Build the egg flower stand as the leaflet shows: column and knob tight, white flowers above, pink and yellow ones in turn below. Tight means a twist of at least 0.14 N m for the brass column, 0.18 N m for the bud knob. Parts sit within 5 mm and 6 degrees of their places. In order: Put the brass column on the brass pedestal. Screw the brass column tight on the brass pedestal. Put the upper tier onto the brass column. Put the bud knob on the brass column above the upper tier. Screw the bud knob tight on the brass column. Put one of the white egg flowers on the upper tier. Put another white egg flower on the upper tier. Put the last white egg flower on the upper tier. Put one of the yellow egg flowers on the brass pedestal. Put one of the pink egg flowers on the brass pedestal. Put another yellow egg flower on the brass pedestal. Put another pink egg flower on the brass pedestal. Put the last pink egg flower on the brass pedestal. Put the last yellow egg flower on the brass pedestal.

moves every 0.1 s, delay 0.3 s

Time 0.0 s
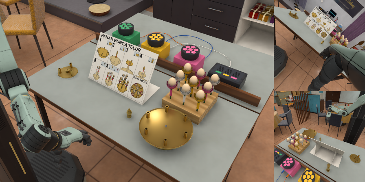C541 R433722411502600503550496587115t519487648i527625649m505626650r484626645e378672456

hold
R502497503500501500500
R506493507500504500500
R513488514500507500500
R520483521500510500500
R523481524500511500500
R523481523500511500500
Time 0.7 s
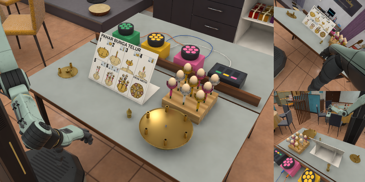C541 R435720413502600503553496585115t519487648i527625649m505626650r484626645e378672457

R523481522501511500500
R523481523501511499500
R522480524500511499500
R520480525500511500500
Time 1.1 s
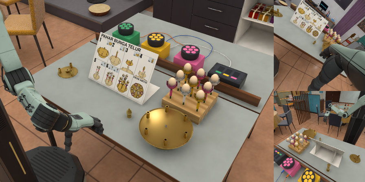C541 R444711423502600502566497575115t519487648i527625649m505626650r484626645e379676464

R520479525501511500500
R522480525501511499500
R523481523500511499500
R522482522500512500500
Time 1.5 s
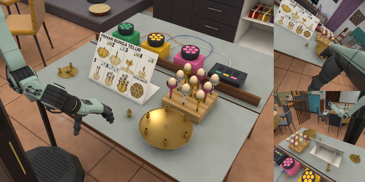C541 R454702434503600502578497562115t519487648i527625649m505626650r484626645e381679470

R523480523500512500500
R524478525500511499500
R523477526500511499500
R521476525500511500500
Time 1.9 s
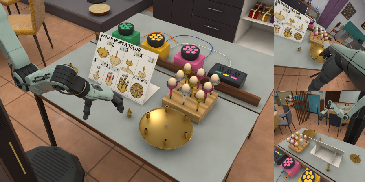C541 R464694444503600502588497547115t519487648i527625649m505626650r484626645e384680476

R518480521500509500500
R514486515501507499500
R509492509501504499500
hold
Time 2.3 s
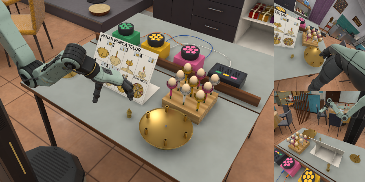C541 R474684455503600501595497532115t519487648i527625649m505626650r484626645e390679480

R500499500500500500500
hold
hold
R502498504
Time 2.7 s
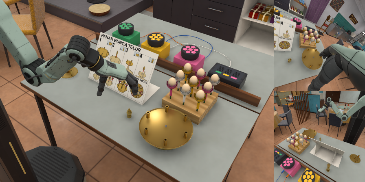C541 R477681458504600501596496527115t519487648i527625649m505626650r484626645e392678482

R505494510500499500500
R509490518500498500500
R512487527500497500500
R513486532500497500500
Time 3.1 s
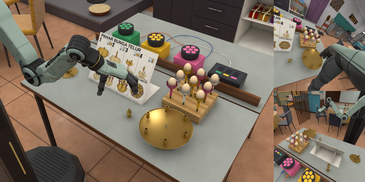C541 R478680459504600501596496527115t519487648i527625649m505626650r484626645e393678482

R514487533500497500500
R514487532500496500500
R514486532500496500500
R513485532500497500500
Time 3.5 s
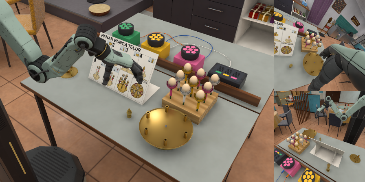C541 R483675471504600501595496531115t519487648i527625649m505626650r484626645e398676485

R512484533500497499500
R510486534501496499500
R509488534501496500500
R509489535500497500500
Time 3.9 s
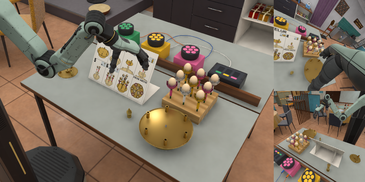C541 R489668485503600501593497536115t519487648i527625649m505626650r484626645e404673490

R510490535500497500500
R510489536500497500500
R510490537500496500500
R510491536501496499500
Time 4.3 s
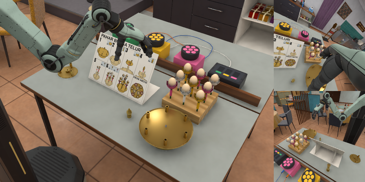C541 R494663500504600501591496540115t519487648i527625649m505626650r484626645e410670496

R510491535501496499500
R509492535500496500500
R509492536500496500500
R508492538500496500500
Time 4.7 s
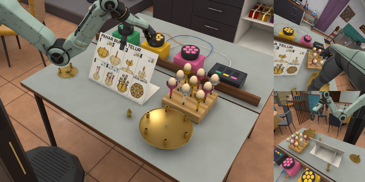C541 R498659516504600502589496546115t519487648i527625649m505626650r484626645e415667504

R506491539500496499500
R504493538501495499500
R503494538501495500500
R503494537500496500500
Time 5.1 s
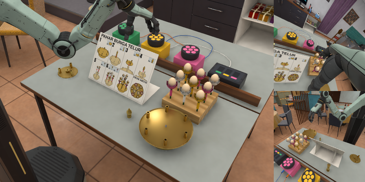C541 R502655532503600501586497551115t519487648i527625649m505626650r484626645e420663512

R502495536500496499500
R502496537501496499500
R501497538501496500500
R501498538500496500500
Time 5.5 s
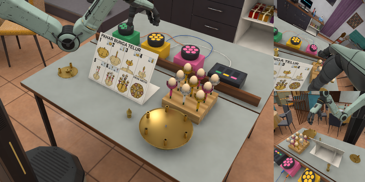C541 R504653549503600502582497557115t519487648i527625649m505626650r484626645e422659520

R501497538500496499500
R500497534500496499500
R500498527500497500500
R500498516
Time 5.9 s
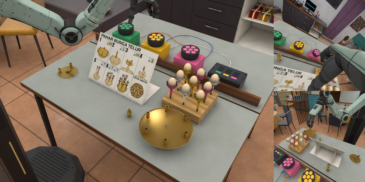C541 R505652565503600502579497562115t519487648i527625649m505626650r484626645e424656529

hold
hold
hold
hold
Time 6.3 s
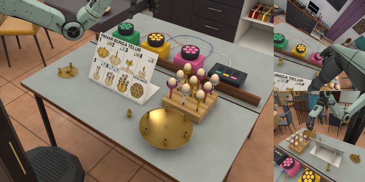C541 R505651576503600502576497565115t519487648i527625649m505626650r484626645e424653535

hold
Ri501500500r500497500
R500500500i502500500m501500500r500471500
Ri503500500m502500500r501436480
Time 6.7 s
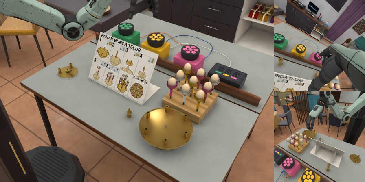C541 R505651575503600502576496564115t519487648i527625649m505626650r484626645e424653535

Rm503500500r502430450
Rr503453442
Rr502484458
hold
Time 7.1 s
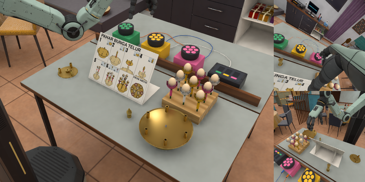C541 R505651575503600502576496564115t519487648i530625649m507626650r484578637e424653535

Rr500499492
R499500502t500502501i500495501m500498500r500500495
R497501509501503500500t500505501i500492501m500494500
R494502517500506500500t500509501i500490500m500491500r500501498
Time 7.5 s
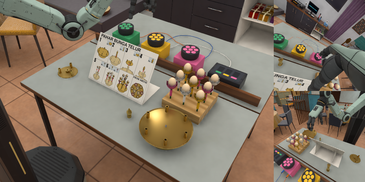C541 R505651575503600502576496564115t519487647i530625649m508626650r487548584e424653535

R490505526500509500500t500511501i500490500m500490500
R488508532500512500500t500510501i500490500m500489500
R487511534500514499500t500506500i501489500m500489500
R488511534500514499500t500504499i501490500m500489500
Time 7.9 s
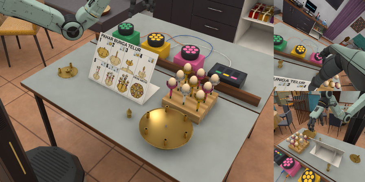C541 R503652580503600502580496559105t519492648i530615650m508619650r487548580e423654538

R488512533500514500500t500502498i500496500m500495500
R488514532499514500500t500506499i500497500m500495500
R488516529499514500500t500509500m500496500
R489516526500514500500t500503500i500497500m500497500
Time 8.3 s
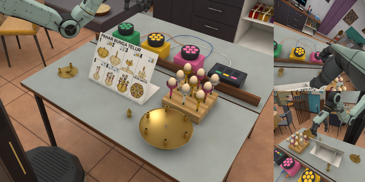C541 R498656595504600502591496541083t520502649i531602650m508605650r486549580e416657547

R490518523500514499500t500514500i499492500m500491499r500500497
R490520521500514499500t500502500i499500500m500499500r500499500
R489522520500513500500t500507500i500498500m500497500r500500499
R490524519500512500500t500496500i501504500m500504501r500500502
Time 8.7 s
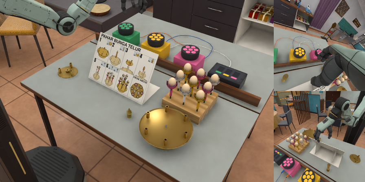C541 R493663608504600501598496520072t520509649i531600650m508601650r486549580e410658556

R491529517500511500500
R492534516500510500500i500503500
R493536515500509499500
R493536514500508499500
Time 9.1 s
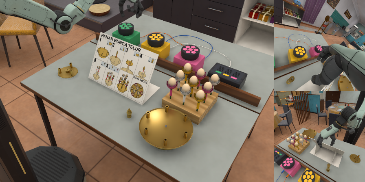C541 R489674616504600500600496501066t520514649i531599650m508599650r486548579e404660562

R493535512500507500500
R493535511500507500500
R493537508500507500500
R493536507500507500500
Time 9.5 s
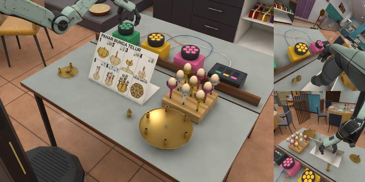C541 R486689623504600499599496487070t520512649i531601650m508601650r486548580e399662565

R495529504500505499500
R497519502501503499500
R498510501501502500500
hold
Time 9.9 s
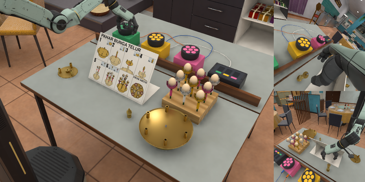C541 R483705627503600498597496477070t520512649i531601650m508601650r486548580e396662567

hold
hold
hold
hold
hold
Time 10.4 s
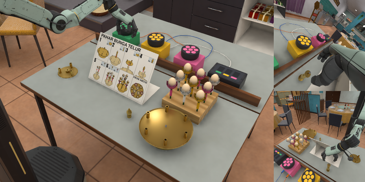C541 R483709627504600499597496474070t520512649i531601650m508601650r486548580e395662567

hold
R500505500t500502500i500499500m500498500
R500511500t500505500i500495500m500495500
R498517500
R497521500t500505500i500495500m500494500
R497523500t500504500i500496500
R499523500t500506500m500496499r500500499
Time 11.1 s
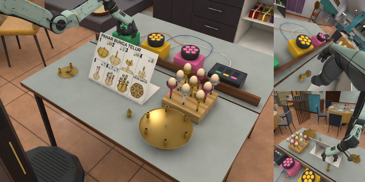C541 R483711627504600499597496474067t520513649i531599650m508599650r486548580e395662567

R500524500t499500500i500499500m500499500r500500499
R501525500t500501500i500498500m500499500r500500499
R501524500t500499500i500499500m500501500r500500501
R500523500r500500501
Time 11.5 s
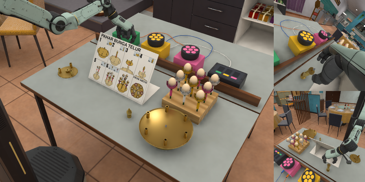C541 R482721627503600499597496474055t520519649i531594650m508593650r486548580e395663567

R499523500i500501500
R499523500
R500519501
R500514501
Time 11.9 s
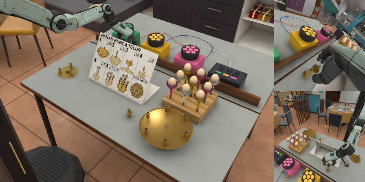C541 R482732627503600499597496474054t520519649i531592650m508593650r486548580e396662568

R500507501
hold
hold
hold
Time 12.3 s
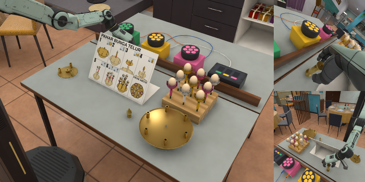C541 R482740627504600499597496474055t520519649i531593650m508593650r486548580e398658570

hold
Rt500502500i500498500m500498500
R500500501t500505500i500495500m500495500
Ri500495500
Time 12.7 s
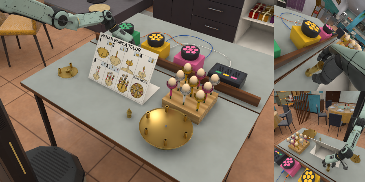C541 R482741627504600499597496474055t520519649i531593650m508593650r486548580e398658571

Rt500505500i500495500m500495500
Rt500504500i500494500m500495500
Rt500504500m500495500
Rt500505500i500494500m500495500
Rt500505500i500494500m500495500
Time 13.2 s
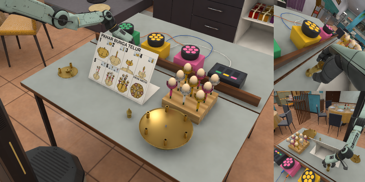C541 R482741628504600499597496474045t520524649i531588650m508588650r486548580e398657571

Rt500505500i500494500m500495500
Rt500505500i500494500m500495500
Rt500505500i500494500m500495500
Rt499505500i500494500m500495500
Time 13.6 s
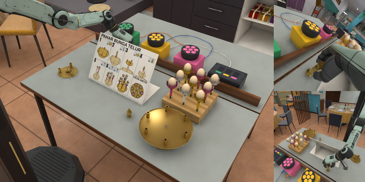C541 R482741628504600499597496474033t520529649i531581650m508582650r486548580e398657571

Rt499505500i500494500m500495500
Rt500501500i500499500m500495500
Rm500498500
Rt501512497i499493498m500496498r500500498
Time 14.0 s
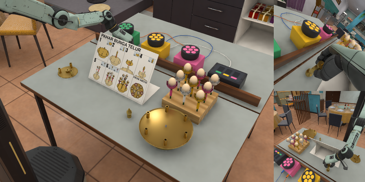C541 R482741628504600499597496474021t520534649i531574650m508576650r486548580e398657571

R500499500t502521494i498489497m500493497r500500496
R499492500t501521493i498489496m500492496
R499482500i498489496r500500496
R499471501t502522493i498487495m499490495r500500497
R500463500t502523493r500500497
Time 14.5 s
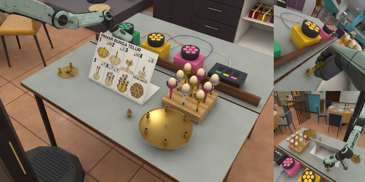C541 R482741628504600499597496474017t520536649i531572651m508573650r486548578e398658571

R501460499t503526492i498486495m499489495r500501497
R501459500t503527491i498486495m499488495r500501497
R501459501499499500500r500501497
R501458502499497500500m500488495r500501497
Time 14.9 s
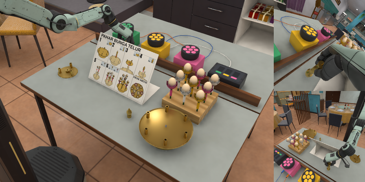C541 R481730628504600499597496474016t519537649i531572650m508573649r486548574e395662568

R500459500500497500500
R500460498500497500500i496486495r500501498
R501461497500496501500
R502461498500496501500
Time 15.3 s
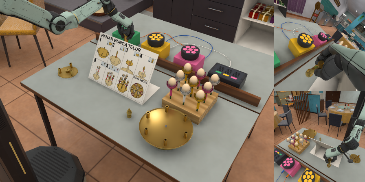C541 R482712628504600499597496476015t519538649i532572650m507573650r486550570e394663567

R502462497499496500500
R501462495499496500500
R501462493500496500500r500501499
R503462491500495500500
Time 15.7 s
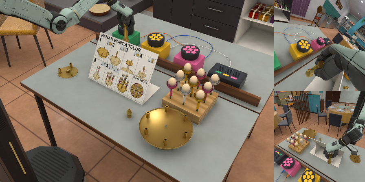C541 R482695627504600500598496482015t519538649i531572650m508573650r486551568e396662567

R505466486500493501500
R507470481500492501500
R510477473500493500500
R511483467500494500500
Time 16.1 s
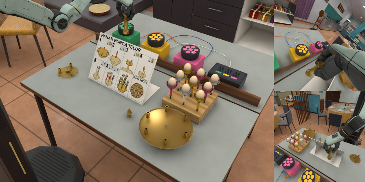C541 R483679624505600499599495488015t520538649i531572650m508573650r486552567e398660567

R511488465500495500500
R510489465500495500500
R511490464500496501500
R512491464499496501500
